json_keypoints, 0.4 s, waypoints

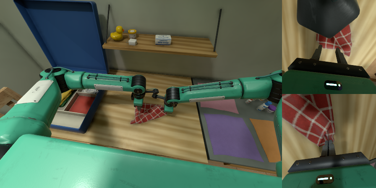R 516 -99 32, 25 1 -97, 97 0 25, 2. L 485 73 76, 7 -1 -100, -100 -2 -7, 48. Base. Head 9 52. Camera 130 11 647, 61 9 -79, 15 -99 0
{"right": {"points": [486.4, -99.6, 148.2, 505.2, -98.9, 29.2, 526.4, -99.0, 34.5]}, "left": {"points": [476.0, 74.4, 195.3, 450.8, 72.7, 73.2, 518.4, 74.2, 78.0]}, "base": [0.0, 0.0, 0.000], "head": [0.152, 0.899]}

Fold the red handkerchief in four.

{"right": {"points": [486.6, -99.6, 148.1, 506.2, -98.8, 29.3, 525.6, -98.9, 34.2]}, "left": {"points": [504.8, 66.7, 181.9, 470.7, 66.2, 62.0, 538.4, 66.3, 61.9]}, "head": [0.149, 0.899]}
